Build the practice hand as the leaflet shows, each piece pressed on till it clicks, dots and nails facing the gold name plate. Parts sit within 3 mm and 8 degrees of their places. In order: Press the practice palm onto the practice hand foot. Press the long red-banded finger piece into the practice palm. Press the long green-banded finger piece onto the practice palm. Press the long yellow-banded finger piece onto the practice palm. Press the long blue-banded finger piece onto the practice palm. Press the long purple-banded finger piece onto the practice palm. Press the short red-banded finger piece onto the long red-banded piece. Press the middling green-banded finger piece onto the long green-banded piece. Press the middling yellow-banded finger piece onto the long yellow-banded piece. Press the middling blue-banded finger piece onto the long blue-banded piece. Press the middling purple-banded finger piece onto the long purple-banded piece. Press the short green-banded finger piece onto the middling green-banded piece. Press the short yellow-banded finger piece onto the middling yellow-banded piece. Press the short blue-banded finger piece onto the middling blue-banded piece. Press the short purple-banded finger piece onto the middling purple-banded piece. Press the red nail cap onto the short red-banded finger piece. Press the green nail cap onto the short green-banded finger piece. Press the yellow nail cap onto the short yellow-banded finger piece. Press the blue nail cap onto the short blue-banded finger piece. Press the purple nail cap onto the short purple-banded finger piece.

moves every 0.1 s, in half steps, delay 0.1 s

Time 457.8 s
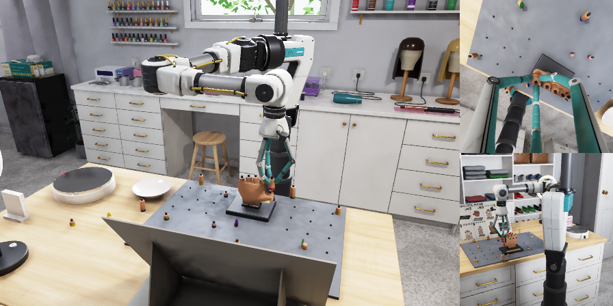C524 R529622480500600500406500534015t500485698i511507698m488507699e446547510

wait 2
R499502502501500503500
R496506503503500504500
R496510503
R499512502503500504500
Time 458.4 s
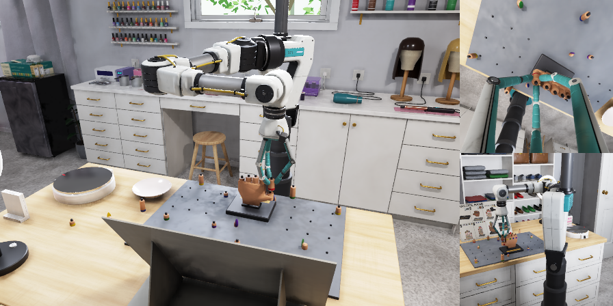C524 R529622480499600501406499534015t500485698i511507698m488507699e446547509

R501510503
R501508503
hold
hold
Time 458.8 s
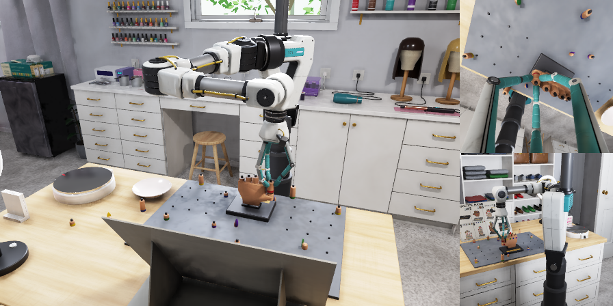C524 R528624480498600502406497534015t500485698i511507698m488507699e447548509

hold
hold
R501500503t500513496i482490492m518489492
R500504504t500515495i479488491m521487490
R500508504i478488490m522487490
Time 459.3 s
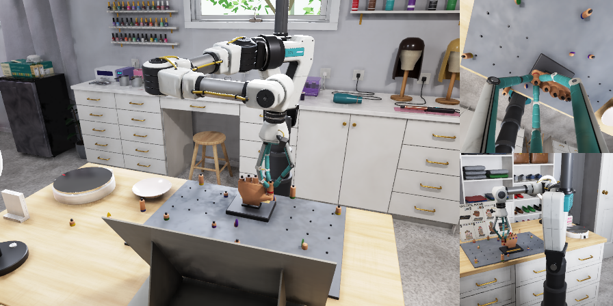C524 R528625480498600502406497534014t500486698i511506698m488506698e447548509

R497510505t500515495
R498510504
hold
hold
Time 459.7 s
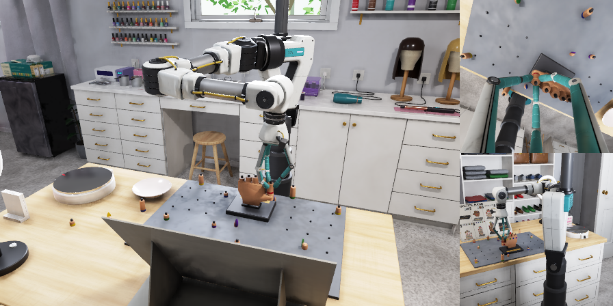C524 R528626480498600502406498534014t500485698i511506698m488506698e447548509

R501502503t500512496i484492494m516491493
R501500503t500504499i495497498m506497498
R502498501t500499500i501500500m499500500
Rt500499500i501501500m499500500
R501498503t500498500i501501500m499501500
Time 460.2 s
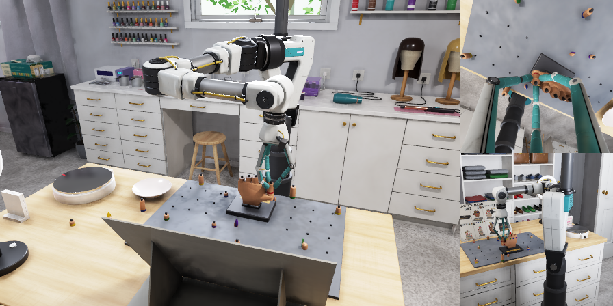C524 R528626480498600502406497534017t500484698i512507698m487507698e447548509

R501494503t500498500i502501500m499501500
R503478504t500497500i502501500m498501500
R505460507t500499500
R522444524i502501500m498501500
R542440547498498499500t500498501i504502501m497502501
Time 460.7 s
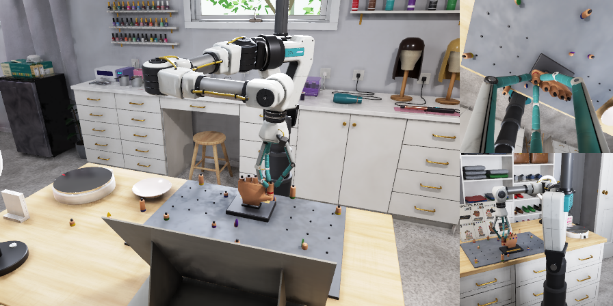C524 R528623480498600502406497534022t500481698i514508698m484508699e447547509

R567454569t500497501i504503501m497503501
R581478585498500499500i503502501
R587510592498500499500t500498500e552508461
R584536589i501501500m499501500
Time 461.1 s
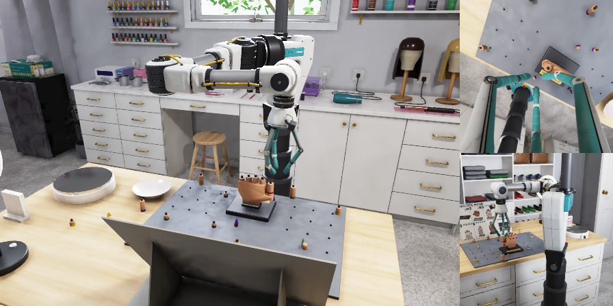C524 R539616490499600501406498533030t500478699i519511699m481511699e454547503

R570562576499500497500
R553578561
R533578538
R516568521
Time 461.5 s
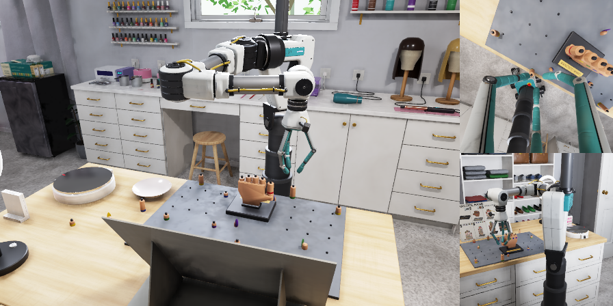C524 R549624501499600500406499533032t500477699i519511699m481511700e462550498

R508546511
R502526505
hold
R501502503
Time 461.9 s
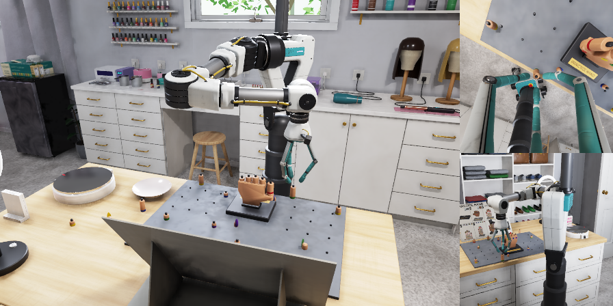C524 R551634504500600500406500534032t500477699i519511699m481512700e464555498

hold
hold
hold
R502510501
R500520500
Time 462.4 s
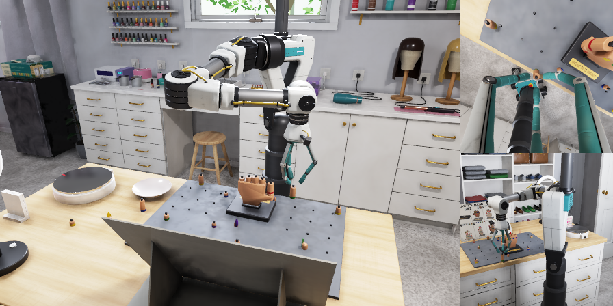C524 R551634504500600500406500533032t500477699i519511699m481512700e464555498

R500532500
R501534503t500502500i498499500m502498500
R501530503t500504500i496498500m504497500
R501522503498498499500t500504500m504497500
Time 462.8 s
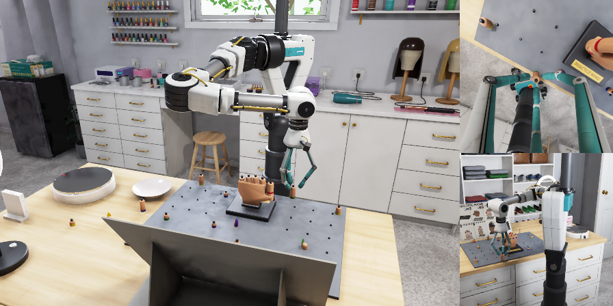C524 R551640503500600500406500534028t500479699i517510699m482510699e464557498

Rt500504500i497498500m504498500
Rt500504500i497498500m504498500
R502500505500500500500t500501500i501500500m501500500
R502498505t500504499i495497498m506497498
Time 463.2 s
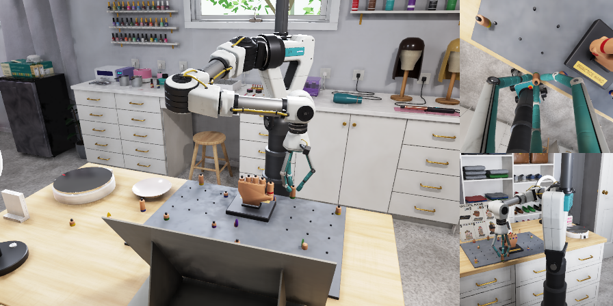C524 R551641503500600500405500533019t500484699i514508699m487508699e464558498

R500494504t500502500i499499500m502499500
R501488503t500504501i497498501m503498501
R501474503t500501499i498499499m503498499
R501462503t500505497i492495496m508495496
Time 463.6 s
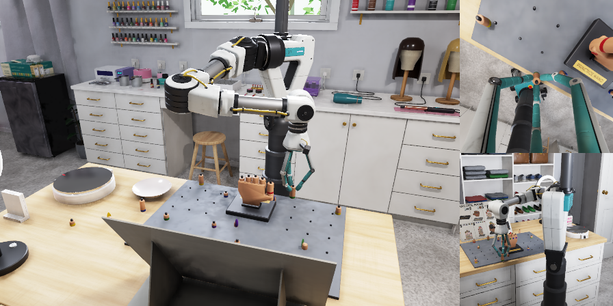C524 R551640503500600500406500533016t500486700i513508700m489507700e464558498

R501448503t500509496i487493495m513492494
R501442503i489493496m512494495
R501454503
R501472503
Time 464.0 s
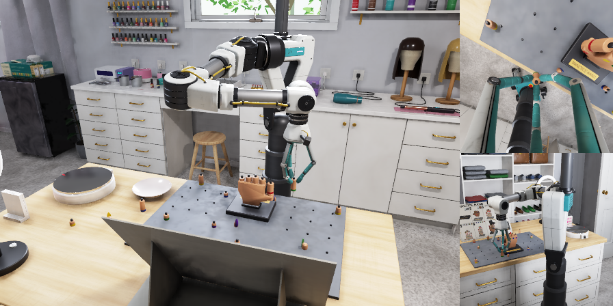C524 R551632503500600500406500533013t500486698i512507698m490506698e463555498

hold
Rm511493496
hold
hold
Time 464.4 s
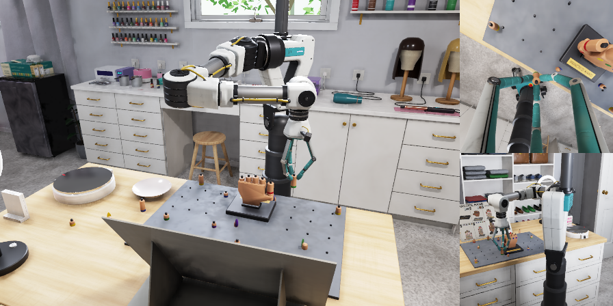C524 R551631503500600500406500533013t500486698i512507698m490506699e463554498

R491480496e480484508
R477462489e468474516
R454440476
R436428467
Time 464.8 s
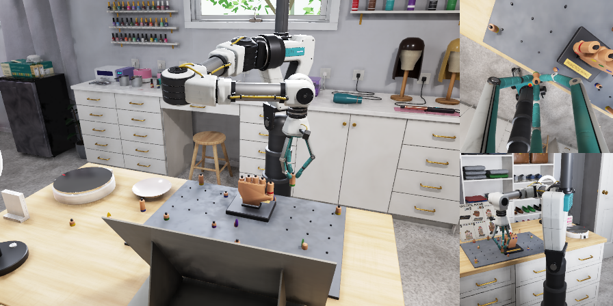C524 R548626501500600500406500533013t500486698i512507698m490506699e460551500

R420422458
R411422453
R406424451
R404426450
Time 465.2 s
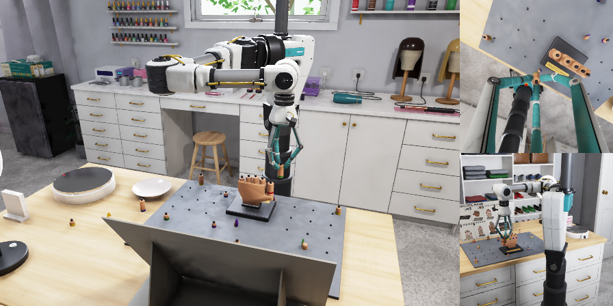C524 R536616495500600500406500533013t500486698i512507698m490506699e450547506

R409434450
R416446453
R437472465
R458496480
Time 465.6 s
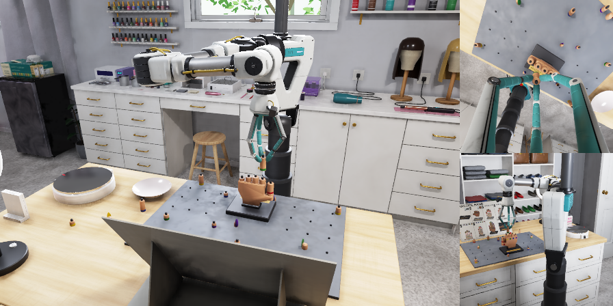C524 R521606486500600500406500533013t500486698i512507698m490506699e439543516

R480510491
R495512497i490492496
hold
R501502503
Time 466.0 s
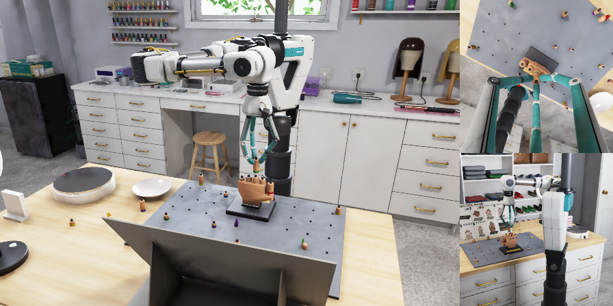C524 R517607484500600500406500533013t500486698i512507698m490506699e437542519

hold
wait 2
R502502505499502502500
R501506507
R501510507
